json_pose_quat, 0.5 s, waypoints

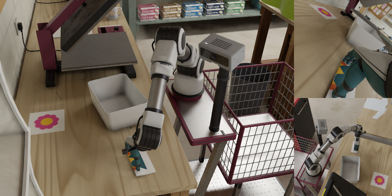R 645 345 20, 0 -1 -100, 17 -99 1, 89, tips 15 -5 124, 21 99 125, 4 99 125, -13 99 122. Camera 786 1201 925, -18 -80 -58, -98 21 1
{"arm": {"position": [0.645, 0.345, 0.020], "rotation": [0.007, 0.996, 0.085, 0.002], "gripper": 0.089, "thumb": [0.015, -0.005, 0.124], "index": [0.021, 0.099, 0.125], "middle": [0.004, 0.099, 0.125], "ring": [-0.013, 0.099, 0.122]}}

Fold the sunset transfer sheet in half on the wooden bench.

{"arm": {"position": [0.642, 0.344, 0.008], "rotation": [0.007, 0.996, 0.084, 0.001], "gripper": 0.084, "thumb": [0.015, -0.001, 0.125], "index": [0.021, 0.097, 0.125], "middle": [0.004, 0.097, 0.126], "ring": [-0.013, 0.095, 0.122]}}
